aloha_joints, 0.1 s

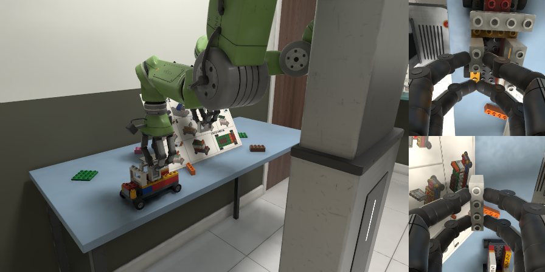R joints -15 -29 54 76 42 -123 -124, 411 -111 165, 4 0 -100, -100 -4 -4, 10, tips 19 -12 146, 18 13 146, -18 13 146, -18 -12 146. L joints -10 -35 34 95 38 -115 -130, 323 155 104, 0 0 -100, 100 3 0, 11, tips 18 12 147, 18 -15 146, -18 -7 144, -18 7 144. Torso joints 840. Base. Camera -265 538 413, 69 -66 -31, -69 -72 0
[-0.171, -0.611, 0.601, 1.651, 0.669, -2.008, -2.271, 0.09, 0.018, 0.012, 0.147, 0.018, -0.015, 0.146, -0.018, -0.007, 0.144, -0.018, 0.007, 0.144, -0.267, -0.498, 0.939, 1.327, 0.725, -2.141, -2.172, 0.08, 0.019, -0.012, 0.146, 0.018, 0.013, 0.146, -0.018, 0.013, 0.146, -0.018, -0.012, 0.146, 0.840, 0.000, 0.000, 0.000]

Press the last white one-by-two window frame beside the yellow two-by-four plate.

[-0.171, -0.611, 0.597, 1.650, 0.666, -2.001, -2.275, 0.00, 0.018, 0.005, 0.144, 0.018, -0.005, 0.143, -0.018, -0.004, 0.143, -0.018, 0.004, 0.143, -0.267, -0.498, 0.939, 1.327, 0.725, -2.141, -2.172, 0.00, 0.019, 0.003, 0.138, 0.018, -0.012, 0.133, -0.018, -0.012, 0.133, -0.018, 0.011, 0.135, 0.840, 0.000, 0.000, 0.000]
